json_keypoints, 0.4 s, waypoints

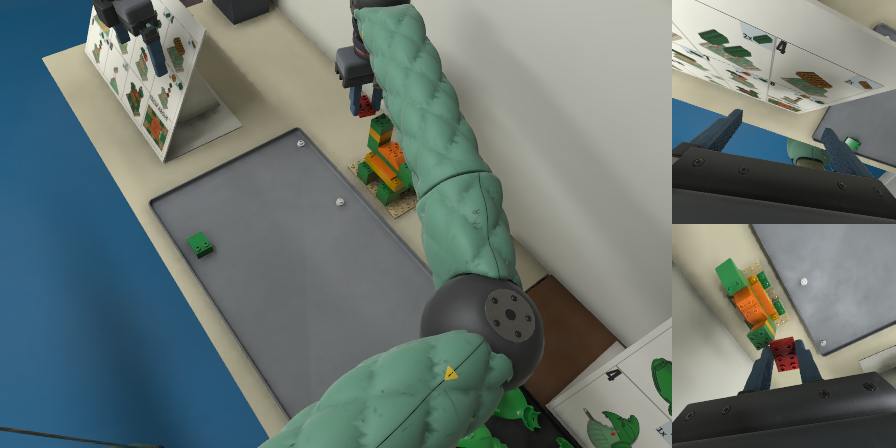R 907 122 961, 0 0 -100, -91 42 0, 31. L 671 466 996, 0 0 -100, 0 -100 0, 110. Camera 383 -284 1594, 41 35 -84, 71 -70 5
{"right": {"points": [907.3, 122.6, 1080.8, 930.0, 111.6, 960.7, 884.2, 133.1, 960.8]}, "left": {"points": [670.9, 465.9, 1116.3, 670.7, 400.7, 996.4, 670.7, 530.6, 996.2]}}

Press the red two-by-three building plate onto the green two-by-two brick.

{"right": {"points": [933.9, 97.1, 1075.1, 943.8, 95.6, 955.1, 924.2, 99.1, 955.1]}, "left": {"points": [671.1, 465.9, 1116.3, 670.8, 400.7, 996.4, 670.7, 530.7, 996.2]}}
